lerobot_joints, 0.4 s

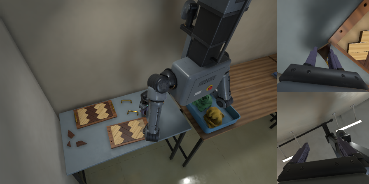R joints -35 7 0 138 -2 66 -1, 267 -229 557, 17 14 98, -8 99 -12, 94. L joints -28 18 -30 124 45 -91 5, 221 193 58, 0 0 -100, -28 96 0, 38. Torso joints 512. Camera -490 714 1305, 56 -35 -75, -50 -87 4
{"right_j1.pos": -34.5, "right_j2.pos": 7.4, "right_j3.pos": 0.5, "right_j4.pos": 138.3, "right_j5.pos": -2.1, "right_j6.pos": 66.2, "right_j7.pos": -1.2, "right_grip.pos": 100, "left_j1.pos": -28.0, "left_j2.pos": 18.4, "left_j3.pos": -29.7, "left_j4.pos": 123.6, "left_j5.pos": 45.1, "left_j6.pos": -90.7, "left_j7.pos": 5.5, "left_grip.pos": 40, "t1.pos": 512.5}

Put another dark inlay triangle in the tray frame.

{"right_j1.pos": -34.5, "right_j2.pos": 7.4, "right_j3.pos": 0.5, "right_j4.pos": 138.3, "right_j5.pos": -2.1, "right_j6.pos": 66.2, "right_j7.pos": -1.1, "right_grip.pos": 100, "left_j1.pos": -31.2, "left_j2.pos": 15.0, "left_j3.pos": -24.7, "left_j4.pos": 123.6, "left_j5.pos": 46.5, "left_j6.pos": -88.8, "left_j7.pos": 2.8, "left_grip.pos": 35, "t1.pos": 512.5}
